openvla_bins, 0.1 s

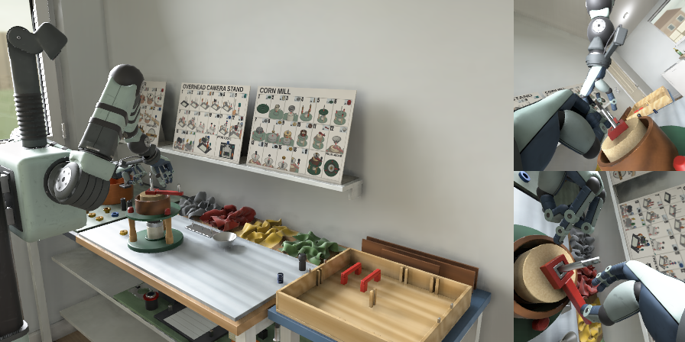R -317 40 1531, 31 91 28, 15 -34 93, 32, tips 12 17 104, 20 61 105, 5 61 105, -8 34 55. L -410 44 1555, 66 71 -25, -63 70 33, 0, tips 18 -37 68, 15 -38 104, 5 -36 63, -9 -34 55. Base. Camera 657, -1 -97 -25

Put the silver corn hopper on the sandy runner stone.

136 120 125 127 129 139 104 128 127 128 128 129 128 128 129 128 128 128 128 117 124 137 128 128 128 0 128 128 128 128 128 128 128 128 128 128 128 128 128 128 128
